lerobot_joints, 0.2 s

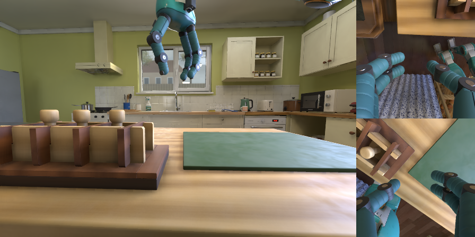R joints 133 66 -73 103 115 -101 138, 457 -133 189, 0 0 -100, 38 -92 0, 47, tips 0 -33 146, 12 31 147, -12 31 147. L joints 137 92 -82 112 -63 102 -62, 428 289 190, 0 0 -100, -41 -91 0, 34, tips 0 26 145, 12 -25 147, -12 -25 147. Torso joints 380. Base. Head -21 4. Camera 181 -32 109, 93 -35 -8, -35 -94 0
{"right_j1.pos": 133.2, "right_j2.pos": 65.6, "right_j3.pos": -73.3, "right_j4.pos": 103.4, "right_j5.pos": 115.4, "right_j6.pos": -101.3, "right_j7.pos": 138.2, "right_grip.pos": 37, "right_thumb_x.pos": 0.0, "right_thumb_y.pos": -32.9, "right_thumb_z.pos": 146.0, "right_index_x.pos": 11.5, "right_index_y.pos": 31.3, "right_index_z.pos": 146.9, "right_middle_x.pos": -11.5, "right_middle_y.pos": 31.1, "right_middle_z.pos": 146.6, "left_j1.pos": 137.0, "left_j2.pos": 92.3, "left_j3.pos": -81.9, "left_j4.pos": 111.9, "left_j5.pos": -63.0, "left_j6.pos": 102.3, "left_j7.pos": -62.4, "left_grip.pos": 27, "left_thumb_x.pos": 0.0, "left_thumb_y.pos": 25.8, "left_thumb_z.pos": 145.3, "left_index_x.pos": 11.5, "left_index_y.pos": -24.7, "left_index_z.pos": 146.6, "left_middle_x.pos": -11.5, "left_middle_y.pos": -25.0, "left_middle_z.pos": 146.7, "t1.pos": 379.9, "forward.pos": 0.0, "left.pos": 0.0, "turn_left.pos": 0.0, "pan.pos": -20.5, "tilt.pos": 4.3}

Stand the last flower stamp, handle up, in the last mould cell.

{"done": true}
